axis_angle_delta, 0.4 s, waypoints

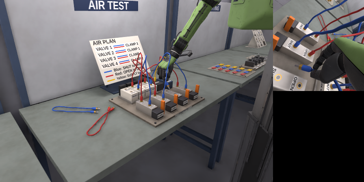R 277 -447 991, 3 -11 -99, 80 60 -4, 0, tips 20 38 124, 21 57 125, 6 33 91, -11 41 110. Base. Camera 387 609 1361, 5 -92 -39, -100 -6 0

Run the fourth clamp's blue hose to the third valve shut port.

position: 0.7 -0.2 0.3; rotation: -0.14 -0.56 0.82 11.2; thumb: 0.0 0.6 -0.2; index: -0.1 -0.7 -0.3; middle: 0.0 0.0 0.0; ring: 0.0 0.0 0.0
base: 0.0 0.0 0.0
